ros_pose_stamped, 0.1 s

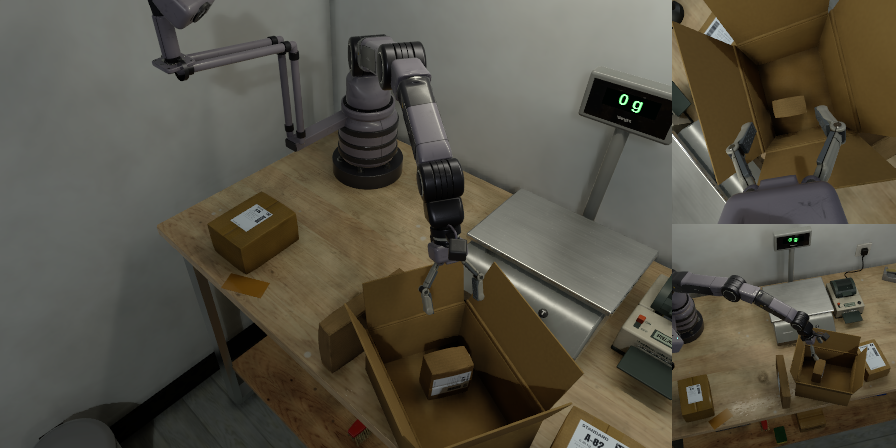R 569 -413 228, 40 -20 -90, -46 -89 -1, 74. Camera 823 -892 851, -55 51 -66, 70 72 -3
pose: {position: {x: 0.5694, y: -0.4127, z: 0.2277}, orientation: {x: 0.947, y: -0.230, z: 0.221, w: 0.049}}
gripper: {position: 0.0744}

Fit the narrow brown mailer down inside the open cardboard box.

pose: {position: {x: 0.5474, y: -0.4032, z: 0.2588}, orientation: {x: 0.933, y: -0.257, z: 0.251, w: 0.017}}
gripper: {position: 0.0650}
